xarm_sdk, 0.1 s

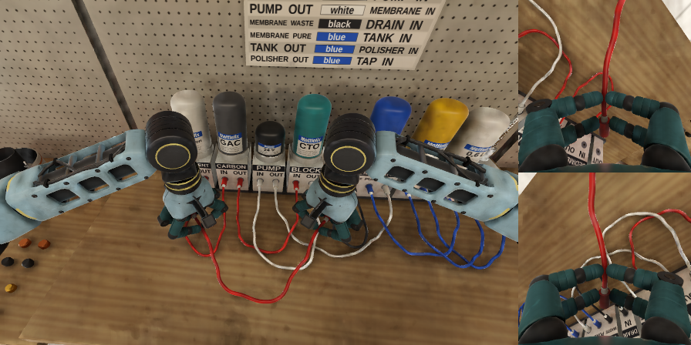R 409 -131 133, 2 -1 -100, 65 76 0, 2, tips 19 -9 109, 19 10 109, -19 13 109, -19 -13 109. L 413 127 135, 2 1 -100, -59 81 0, 2, tips 19 8 109, 19 -10 109, -19 -13 108, -19 13 108. Base. Head 0 45. Camera 135 0 567, 71 0 -71, 0 -100 0
right.set_servo_cartesian([408.5, -130.6, 133.4, 179.9, 1.1, 139.4])
right.set_gripper_position(15)
right.move_thumb(18.6, -8.6, 108.8)
right.move_index(18.6, 9.5, 108.7)
right.move_middle(-18.6, 13.1, 108.7)
right.move_ring(-18.6, -13.4, 108.7)
left.set_servo_cartesian([412.8, 127.0, 134.7, -179.7, 1.1, -144.0])
left.set_gripper_position(12)
left.move_thumb(18.6, 8.1, 109.1)
left.move_index(18.6, -9.7, 109.0)
left.move_middle(-18.6, -13.4, 108.1)
left.move_ring(-18.6, 12.9, 108.1)
base.move(0.0, 0.0, 0.0)
head.move(0.0, 45.0)

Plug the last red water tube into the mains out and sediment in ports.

right.set_servo_cartesian([408.4, -131.1, 133.5, 179.9, 1.1, 139.4])
right.set_gripper_position(0)
right.move_thumb(18.6, -6.1, 107.2)
right.move_index(18.6, 5.0, 106.2)
right.move_middle(-18.6, 9.7, 107.0)
right.move_ring(-18.6, -10.0, 106.8)
left.set_servo_cartesian([412.7, 126.4, 134.9, -179.8, 1.2, -144.0])
left.set_gripper_position(0)
left.move_thumb(18.6, 4.6, 107.5)
left.move_index(18.6, -5.2, 106.4)
left.move_middle(-18.6, -9.9, 106.2)
left.move_ring(-18.6, 9.5, 106.1)
base.move(0.8, 6.6, 0.0)
head.move(0.0, 44.8)
